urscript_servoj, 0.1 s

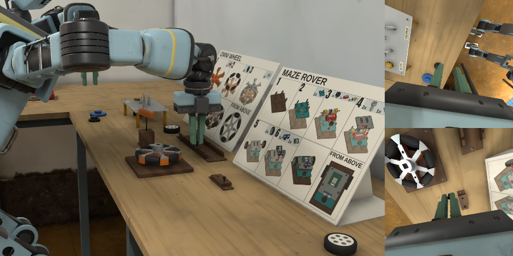R joints 6 106 22 101 103 -81 -59, 449 -509 97, 0 0 -100, 97 -24 0, 7. L joints 140 29 -87 123 -71 91 3, 374 79 162, 0 0 -100, -100 3 0, 26. Torso joints 330. Base. Camera -154 -1483 430, 50 83 -26, 86 -51 2
servoj([0.0994, 1.8571, 0.3768, 1.7645, 1.7985, -1.4220, -1.0350]) # right
rq_move(238) # right
servoj([2.4378, 0.5093, -1.5245, 2.1447, -1.2446, 1.5866, 0.0480]) # left
rq_move(194) # left
set_torso([0.330])
set_base([0.000, 0.000, 0.0000])

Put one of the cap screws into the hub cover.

servoj([0.1431, 1.8468, 0.3737, 1.9407, 1.7797, -1.4246, -0.9285]) # right
rq_move(255) # right
set_base([0.000, 0.000, -0.0001])
